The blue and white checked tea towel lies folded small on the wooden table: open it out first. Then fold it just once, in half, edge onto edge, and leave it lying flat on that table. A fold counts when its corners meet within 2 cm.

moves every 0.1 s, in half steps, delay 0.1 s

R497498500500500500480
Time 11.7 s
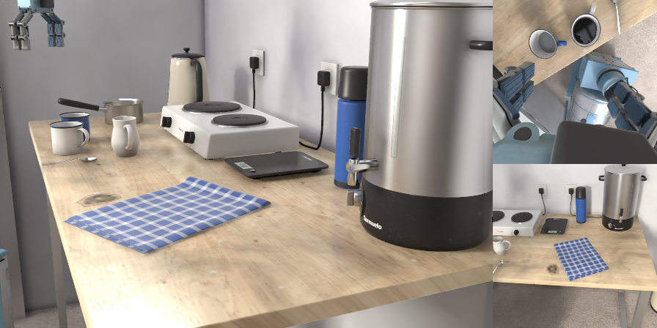C516 R363528647500600500461500408120

R505502491
R518508475500502500500
R537516453500504500500
R551520433500506500500
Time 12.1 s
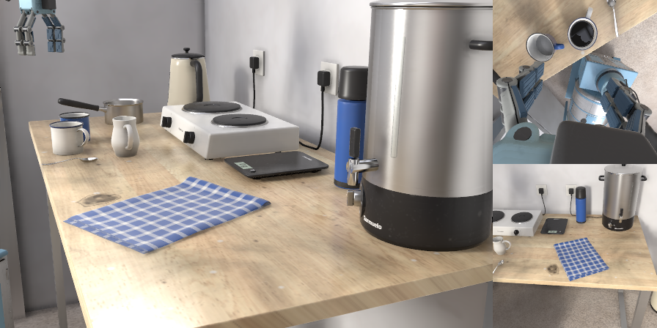C516 R367530642500600500460500408100

R561524420499506498500
R566526413499506498500
R568526412499506498500
R570526411497508497500
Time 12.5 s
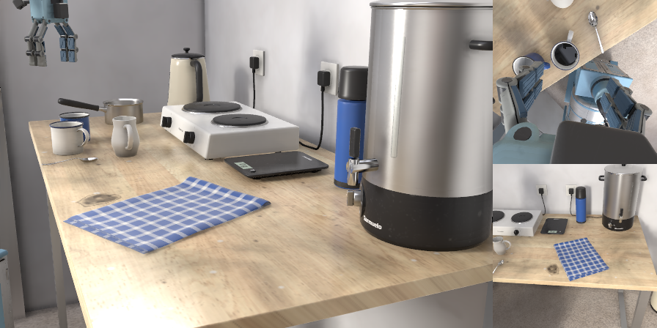C516 R379535626500600501457501410100

R570528411496508498500
R570528411496506498500
R570526411497506500500
R568526409497508500500
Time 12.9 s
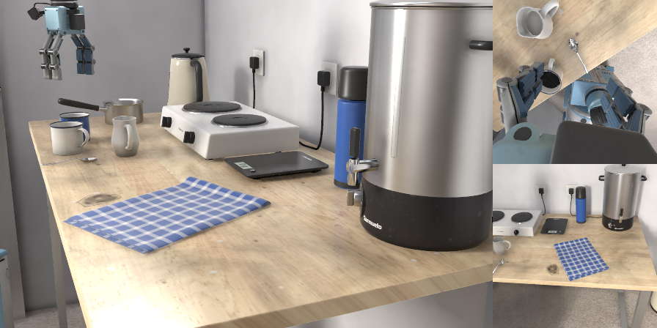C516 R395541605500600501452501412100

R570526408496508498500
R570526411497506497500
R570526411497506497500
R570528411497506500500
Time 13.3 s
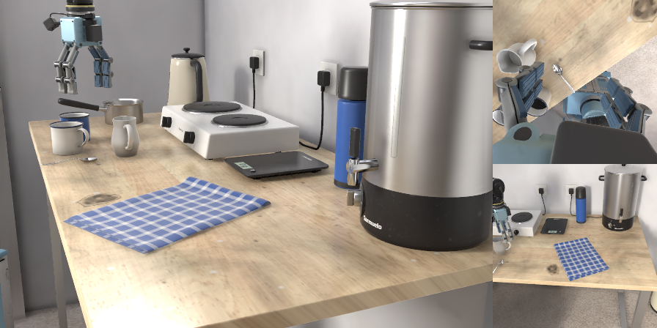C516 R410547586500600501447501415100

R570526411497506500500
R571526410497508500500
R568526409497508500500
R570528411497506500500
